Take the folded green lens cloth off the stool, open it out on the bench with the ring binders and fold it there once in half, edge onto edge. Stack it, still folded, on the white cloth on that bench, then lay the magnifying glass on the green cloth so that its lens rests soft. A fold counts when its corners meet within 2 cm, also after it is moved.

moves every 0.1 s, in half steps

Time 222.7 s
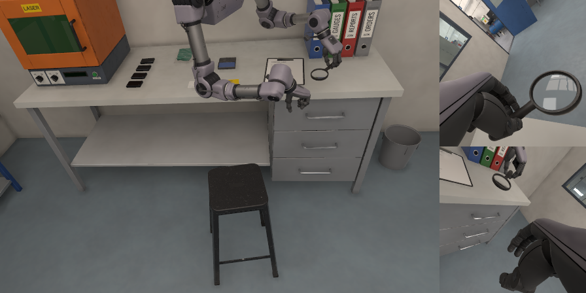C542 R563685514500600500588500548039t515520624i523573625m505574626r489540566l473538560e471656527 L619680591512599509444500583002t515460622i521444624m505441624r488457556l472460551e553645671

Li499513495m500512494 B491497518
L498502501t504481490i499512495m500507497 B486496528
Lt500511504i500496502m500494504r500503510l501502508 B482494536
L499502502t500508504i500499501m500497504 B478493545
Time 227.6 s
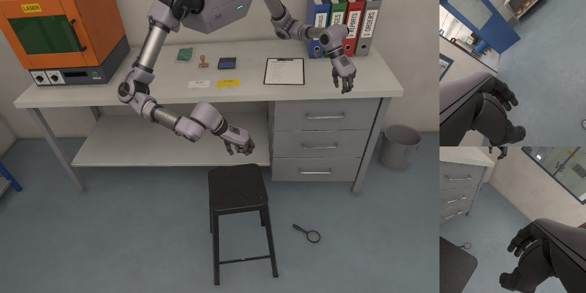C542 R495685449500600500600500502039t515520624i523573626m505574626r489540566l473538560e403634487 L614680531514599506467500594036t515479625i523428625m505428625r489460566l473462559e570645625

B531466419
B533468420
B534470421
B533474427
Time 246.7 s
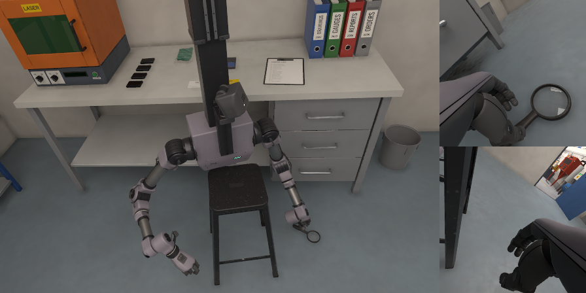C542 R431842419500600500589500455039t515520624i523573626m505574626r489540566l473538560e368792495 L595923518504600497424501435036t515479625i523428625m505428625r489460566l473462559e557810551

hold
hold
hold
hold
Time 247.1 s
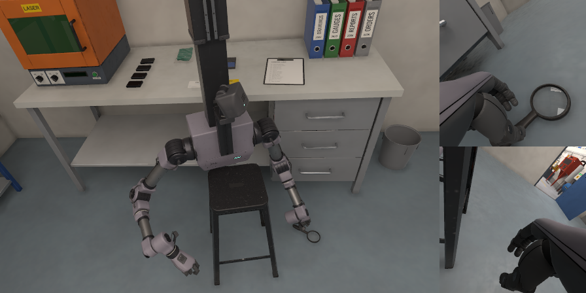C542 R431842418500600500589500455039t515520624i523573626m505574626r489540566l473538560e368792495 L595923517504600497424501435036t515479625i523428625m505428625r489460566l473462559e557810550

L501522504
L500540506
L499544504498500499500
L500538500
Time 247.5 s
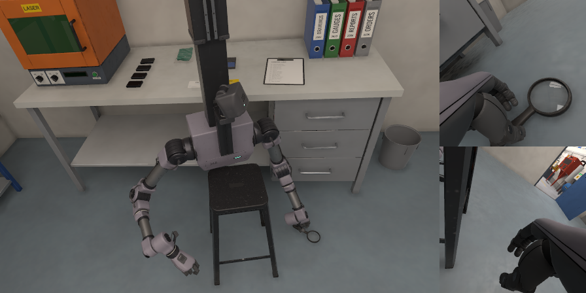C542 R431842418500600500589500455039t515520624i523573626m505574626r489540566l473538560e368792495 L595930518505600496424501435036t515479625i523428625m505428625r489460566l473462559e557812543

L500532500
L500524500
L499518502
L499512502
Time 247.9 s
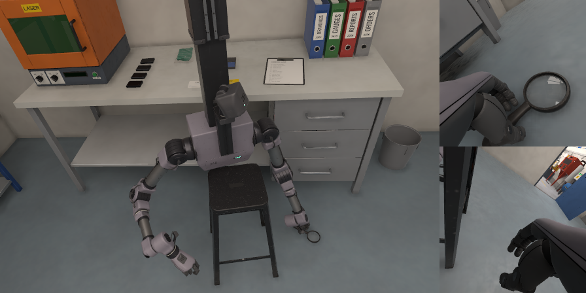C542 R431842418500600500589500455039t515520624i523573626m505574626r489540566l473538560e368791495 L595934518505600496424501435036t514480625i523428625m505428625r489460566l473462559e558812534

Lt501499500
L498508501
Lm500498501
Lt501497500
Li500502500m500500501
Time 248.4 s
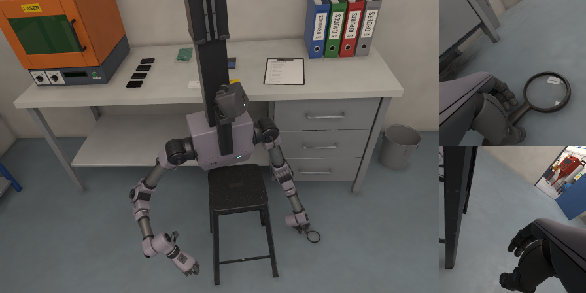C542 R431843419500600500589500455039t515520624i523573626m505574626r489540566l473538560e368792495 L595934518504600495424500435037t514480624i523428625m505429624r489460566l473462559e558812534

L496504499t501494500i500505500m500503501
hold
L496502499i499506500m500504501
Lt501493500i499505500
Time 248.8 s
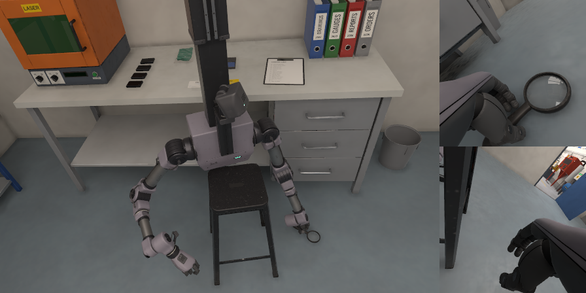C542 R431843419500600500589500455039t515520624i523573626m505574626r489540566l473538560e368792495 L595934519504600496424501435030t515478625i522434626m505431625r489460566l473462559e558812534

Lt501493500i499505500m500505500
L494504498t500493500i499506500m500505500
Lt500492499i499506500m500506500
Lt500491499i499506500
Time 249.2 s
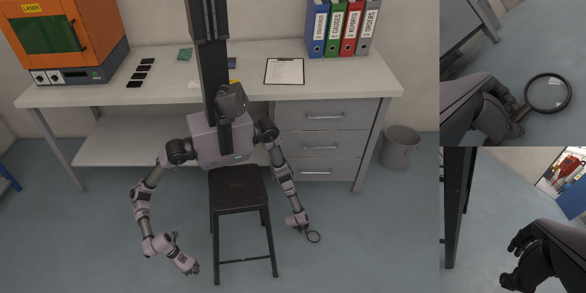C542 R431843419500600500589500455039t515520624i523573626m505574626r489540566l473538560e368792495 L596934519505600496424501436022t515474625i522440626m505432626r489460566l473462559e558812534

Lt500491499i499506499m500506499
R496500499 Lt500498499i500501499m500506499
hold
Lm500505500
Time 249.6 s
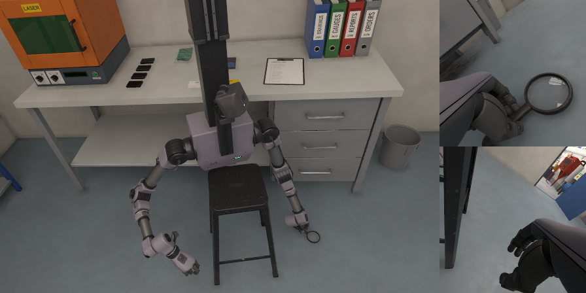C542 R431843419500600500589500455039t515520624i523573626m505574626r489540566l473538560e368792495 L595934519505600496424501435018t515472624i522440626m505438625r489460566l473462559e558812534

hold
L494502498i500501500m500504500
L493498496m500505500
L493492496
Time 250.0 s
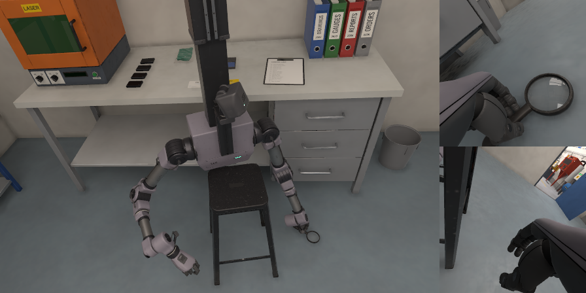C542 R431843419500600500589500455039t515520624i523573626m505574626r489540566l473538560e368792495 L595934518505600496424501435017t515473624i522440626m505442625r489460566l473462559e558812534

L498484499m500502500
L503480503t501486497i499507498m500504498r500500499
L505474503t503474491i499513495m500510494r500500497l500500497
L502468501t504466486i499517493m500515492
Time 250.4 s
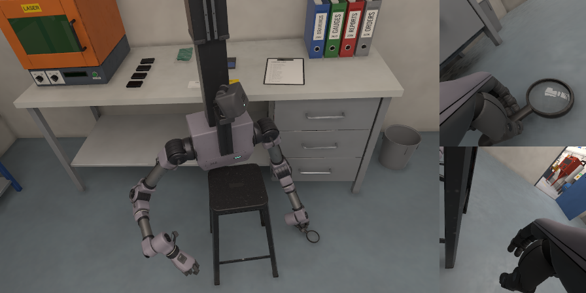C542 R431842419500600500589500455039t515520624i523573626m505574626r489540566l473538560e368792495 L595929519505600496424501435013t515470624i521442625m505443625r489460564l473462557e557812542

L498468499m500515492r500500497
L496470499i499518493m500516492r500500497l500500498
L498482499l500500498
Lr500500497l500500498
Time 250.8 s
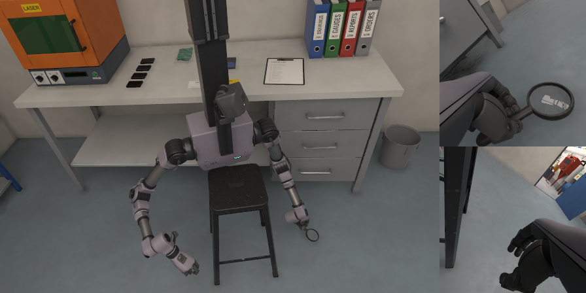C542 R431842419500600500589500455039t515520624i523573626m505574626r489540566l473538560e368792495 L594924519505600496424501435012t514469624i521443625m505442625r489460561l473462555e557811550

hold
Li499516493m500517491r500499497l500499498
hold
L500500500
L502500501r500499498l500499498
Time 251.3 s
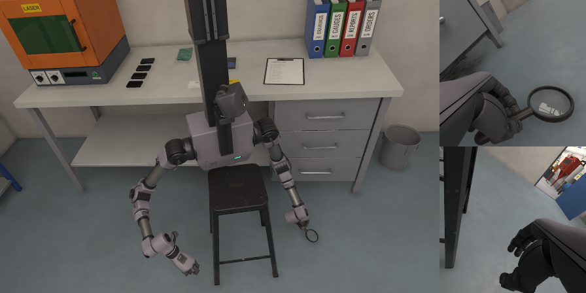C542 R431842419500600500589500455039t515520624i523573626m505574626r489540566l473538560e368792495 L595924518505600496424501435011t514469624i521443625m505442625r488459558l473461552e557811550

hold
hold
hold
hold
L495508503
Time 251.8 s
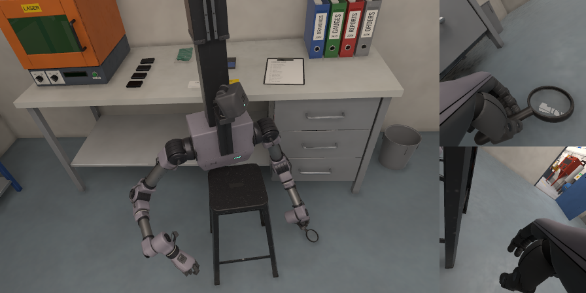C542 R431842419500600500589500455039t515520624i523573626m505574626r489540566l473538560e368792495 L595924518505600496424501435011t514469624i521443625m505442625r488458556l472460551e557811550

L490516506
L487522509
L487524509
L487524509
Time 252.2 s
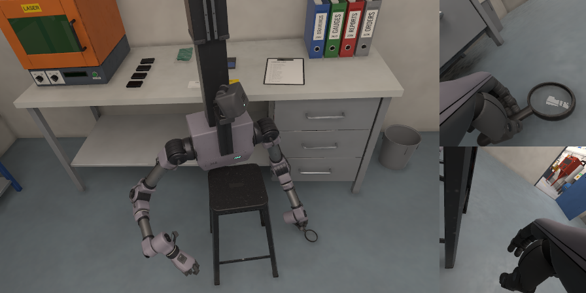C542 R431842418500600500589500455039t515520624i523573626m505574626r489540566l473538560e368792495 L593928520505600496424501435011t514469624i521444625m505442626r488458556l472460551e556812546

L487522509502500501500
L487518509503500503500
L490516508503500505500
L490516506503500505500
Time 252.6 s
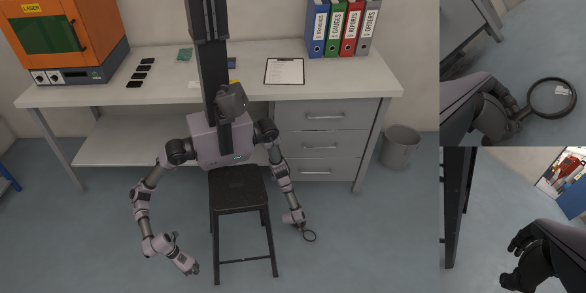C542 R431843418500600500589500455039t515520624i523573626m505574626r489540566l473538560e368792495 L591932522504600497424501435012t514470624i521444625m505443626r488458556l472460551e555812542

L490514506503500505500t506467486i499514494m500517489r500499500l500499500
L493510504503500505500
hold
hold
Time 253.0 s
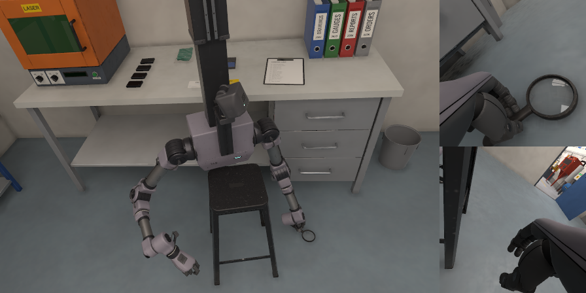C542 R431843418500600500589500455039t515520624i523573626m505574626r489540566l473538560e368792495 L590934522502600498424500435012t514471624i521444624m505444625r488457556l472459551e555813539

hold
Lt503482495i499507498m500508496
Lt499500500i500501500m500501500
Lt500501500i500499500m500499500
hold
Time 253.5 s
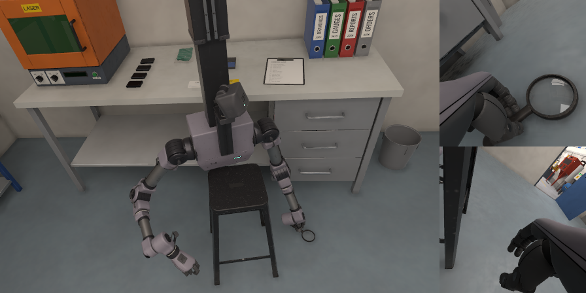C542 R431843418500600500589500455039t515520624i523573626m505574626r489540566l473538560e368792495 L590934522502600498424500435015t514473625i521443625m505443625r488457556l472459551e555813539

Lt500500499i500499500m500499500
Li500499500m500499500
Lt500504500i500495500m500495500
Lt501506500i501489500m500489500r500502504l500502504
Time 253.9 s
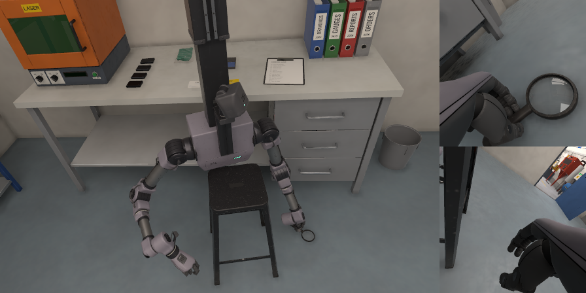C542 R431843419500600500589500455039t515520624i523573626m505574626r489540566l473538560e368792495 L589934523501600498424500435019t514474624i522441625m505440625r488457556l472459551e555813539

Lt501508500i501487500m500487500r500503506l500501504
Lt501508500i501487500m500488500r500503507l500501504
Lt500508500i501489500m500489500r500501506l500501504
Lt500509500i501489500m500489500l500501504
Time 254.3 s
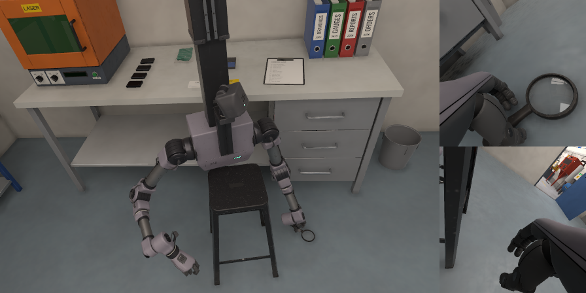C542 R431843419500600500589500455039t515520624i523573626m505574626r489540566l473538560e368792495 L589934523501600498424500435044t515484624i523424625m505425625r489461564l473461556e555813539

Lt500510500i501489500m500489500l500501503
Lt500511500i501489500m500488500l500501502
Lt500511500i501489500m500488500r500500501
Lt500511500i501489500m500487500
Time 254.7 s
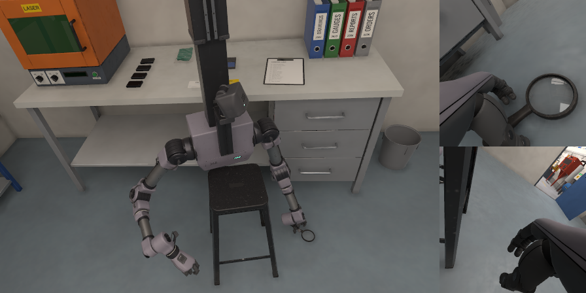C542 R431843419500600500589500455039t515520624i523573626m505574626r489540566l473538560e368792495 L589934523501600498424500435071t515497624i524410625m505410625r489460566l473463559e555813539

Lt500511500i501492501m500485500
Lt500511499i501493500m500484499
L500500500t501508499i501492499m500485499
Lt501504499m500495500
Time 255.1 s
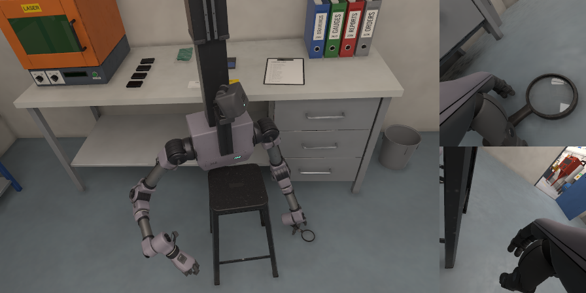C542 R431843419500600500589500455039t515520624i523573626m505574626r489540566l473538560e368792495 L589934523501600498424500435096t515511623i525399625m505391624r489460566l473463559e555813539

Lm500503501
hold
hold
hold
Lm500501500
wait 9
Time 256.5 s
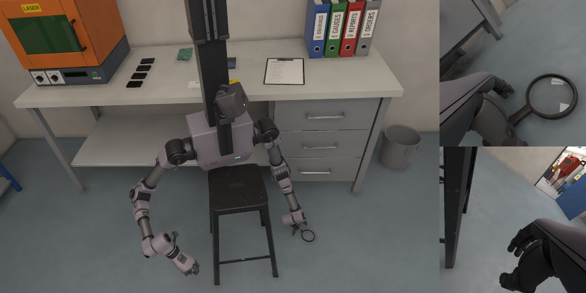C542 R431843419500600500589500455039t515520624i523573626m505574626r489540566l473538560e368792495 L589934522501600498424500435096t515512623i526395624m505395625r489460566l473463559e555813539

L502494499
L503482497
L507474496500502500500
L510470494500508500500
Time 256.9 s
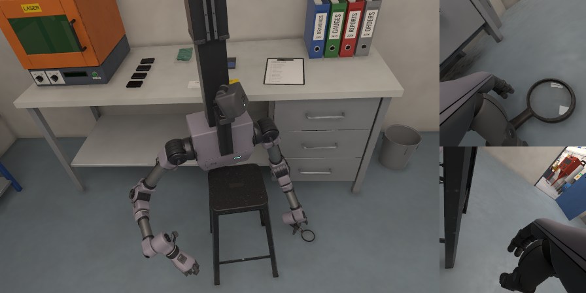C542 R431843418500600500589500455039t515520624i523573626m505574626r489540566l473538560e368792495 L590930522501600499423500436096t515512623i526395624m505395625r489460566l473463559e555812544

L513474491500516500500
L514480487502526501500
L514488485502532501500
L514492485502534501500
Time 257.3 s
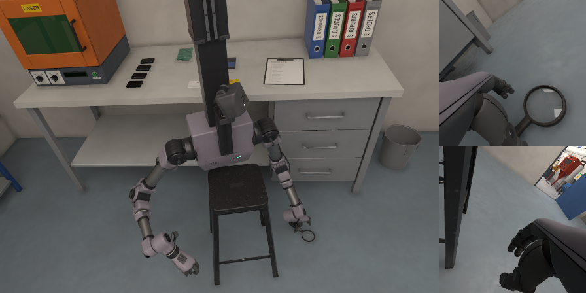C542 R431843418500600500589500455039t515520624i523573626m505574626r489540566l473538560e368792495 L593927519501600499412500453096t515512623i526395624m505395625r489460566l473463559e556811551

L516494488500534500500
L516496488500534500500
L516496488500536500500
L514498487500536500500
